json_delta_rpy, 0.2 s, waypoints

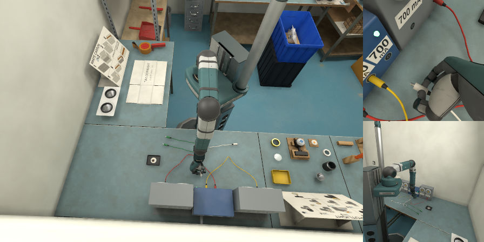R 306 400 38, -31 60 -74, 70 -39 -60, 1, tips 18 35 106, 19 56 107, 7 45 63. Base. Camera 563 559 1267, -25 -40 -88, -85 52 1

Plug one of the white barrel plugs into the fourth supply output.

{"arm": {"position": {"x": 24.2, "y": 8.4, "z": -1.2}, "rotation": {"roll": -0.6, "pitch": 1.0, "yaw": -4.0}, "grip": 0.00, "thumb": {"thumb_x": 1.8, "thumb_y": 14.9, "thumb_z": -8.1}, "index": {"index_x": 3.0, "index_y": -13.8, "index_z": -8.3}, "middle": {"middle_x": 0.0, "middle_y": 0.0, "middle_z": -0.1}}, "base": {"forward": 0.1, "left": 0.0, "turn_left": 0.0}}
